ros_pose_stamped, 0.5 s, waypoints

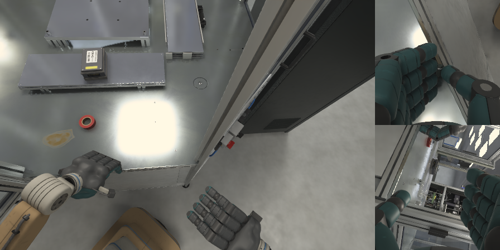R 473 -58 134, 1 100 -8, -24 8 97, 95, tips 0 -62 181, 43 58 184, 14 58 184, -14 58 184, -43 58 184. L 336 295 19, 39 13 -91, -87 -29 -41, 6, tips 0 20 180, 43 -11 183, 14 -11 183, -14 -11 183, -43 -11 183. Camera 399 15 745, 36 21 -91, 64 -77 8
right_pose: {position: {x: 0.4735, y: -0.0577, z: 0.1337}, orientation: {x: -0.087, y: 0.731, z: 0.671, w: 0.087}}
right_gripper: {position: 0.0948}
right_thumb: {thumb_x: 0.0000, thumb_y: -0.0624, thumb_z: 0.1805}
right_index: {index_x: 0.0427, index_y: 0.0582, index_z: 0.1837}
right_middle: {middle_x: 0.0142, middle_y: 0.0582, middle_z: 0.1837}
right_ring: {ring_x: -0.0142, ring_y: 0.0582, ring_z: 0.1837}
right_little: {little_x: -0.0427, little_y: 0.0582, little_z: 0.1837}
left_pose: {position: {x: 0.3362, y: 0.2954, z: 0.0192}, orientation: {x: -0.794, y: 0.572, z: -0.123, w: 0.168}}
left_gripper: {position: 0.0055}
left_thumb: {thumb_x: 0.0000, thumb_y: 0.0201, thumb_z: 0.1802}
left_index: {index_x: 0.0427, index_y: -0.0112, index_z: 0.1832}
left_middle: {middle_x: 0.0142, middle_y: -0.0112, middle_z: 0.1832}
left_ring: {ring_x: -0.0142, ring_y: -0.0112, ring_z: 0.1832}
left_little: {little_x: -0.0427, little_y: -0.0112, little_z: 0.1832}

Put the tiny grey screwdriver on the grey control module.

right_pose: {position: {x: 0.4736, y: -0.0574, z: 0.1338}, orientation: {x: -0.087, y: 0.731, z: 0.671, w: 0.087}}
right_gripper: {position: 0.0952}
right_index: {index_x: 0.0427, index_y: 0.0586, index_z: 0.1837}
right_middle: {middle_x: 0.0142, middle_y: 0.0586, middle_z: 0.1837}
right_ring: {ring_x: -0.0142, ring_y: 0.0586, ring_z: 0.1837}
right_little: {little_x: -0.0427, little_y: 0.0586, little_z: 0.1837}
left_pose: {position: {x: 0.3322, y: 0.2941, z: 0.0189}, orientation: {x: -0.794, y: 0.571, z: -0.123, w: 0.166}}
left_gripper: {position: 0.0000}
left_thumb: {thumb_x: 0.0000, thumb_y: -0.0008, thumb_z: 0.1705}
left_index: {index_x: 0.0427, index_y: -0.0033, index_z: 0.1802}
left_middle: {middle_x: 0.0142, middle_y: -0.0022, middle_z: 0.1796}
left_ring: {ring_x: -0.0142, ring_y: -0.0026, ring_z: 0.1796}
left_little: {little_x: -0.0427, little_y: -0.0026, little_z: 0.1796}
